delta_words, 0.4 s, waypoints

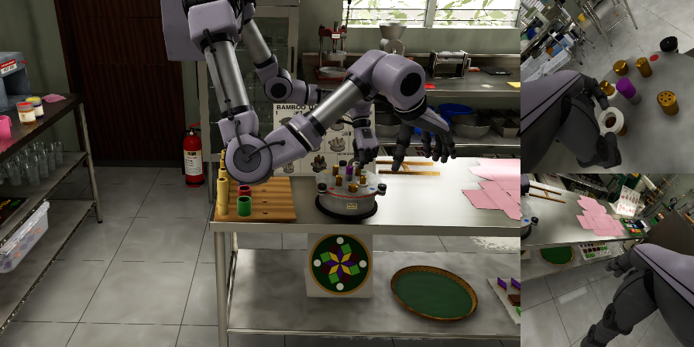R 336 392 905, 0 100 0, 84 0 55, 96, tips 15 -12 123, 26 105 124, 5 106 125, -16 106 122, -40 102 103. L 359 669 1486, 0 100 0, -15 0 99, 20, tips 15 -22 108, 23 -70 109, 5 -44 67, -12 -42 60, -27 -39 54. Base. Camera 806, 0 43 90, 100 0 0

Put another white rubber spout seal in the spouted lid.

R right 0t500500500i500500500r500500500 L right 5 up 2 away 1 close 15t500497499i500503499m500500500r500500500l500500500 B500500500
